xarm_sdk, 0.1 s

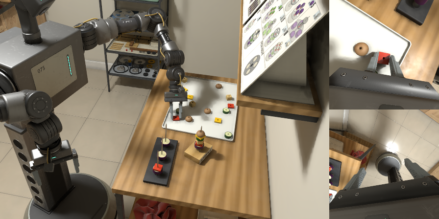R 403 -309 224, 0 0 -100, -57 -82 0, 110. L 502 364 22, 30 -45 -84, -84 -55 0, 31. Base. Camera 1005 -741 1053, -35 69 -63, 88 48 3
right.set_servo_cartesian([402.8, -309.1, 223.7, -180.0, 0.1, -34.9])
right.set_gripper_position(850)
left.set_servo_cartesian([501.7, 364.1, 22.0, 179.9, -32.9, -56.6])
left.set_gripper_position(242)
base.move(0.0, 0.0, 0.0)

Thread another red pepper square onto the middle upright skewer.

right.set_servo_cartesian([402.4, -309.4, 223.7, -179.9, 0.1, -34.9])
left.set_servo_cartesian([500.9, 364.1, 21.9, 179.9, -32.9, -56.6])
left.set_gripper_position(3)
